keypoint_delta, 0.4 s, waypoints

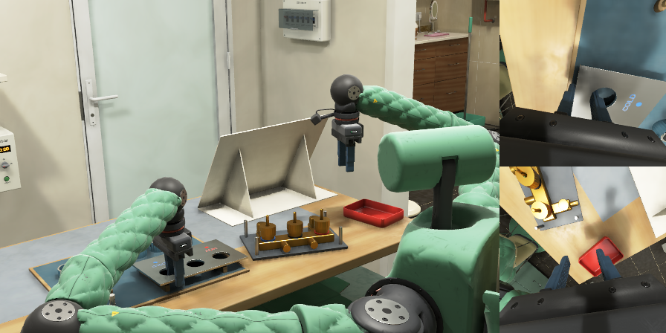R 251 548 1803, 0 100 0, -23 0 97, 50. L -196 707 1446, 3 100 5, -56 -2 83, 27. Camera 737, -1 29 96, 100 3 0

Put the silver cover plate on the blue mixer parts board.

R500500500 L500504500516501478485500523
